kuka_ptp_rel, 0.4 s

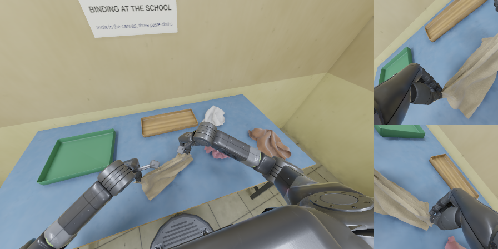R joints 29 35 -44 119 32 -82 32, 404 -115 103, -9 -1 -100, 92 39 -9, 0, tips 15 39 125, 22 52 126, 4 50 125, -13 47 122, -28 49 109. L joints 23 30 -50 132 11 -106 62, 334 117 106, -11 0 -99, -99 -9 11, 0, tips 14 -37 126, 21 -50 125, 4 -50 126, -13 -47 122, -27 -49 110. Torso joints 370. Base. Camera 69 -22 663, 66 -19 -73, -27 -96 0

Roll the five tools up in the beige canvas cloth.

R: PTP_REL {A1 -2.59, A2 2.55, A3 0.85, A4 4.43, A5 1.88, A6 -2.11, A7 1.74}
L: PTP_REL {A1 -0.51, A2 -0.85, A3 -0.93, A4 1.94, A5 3.58, A6 -3.76, A7 0.81}
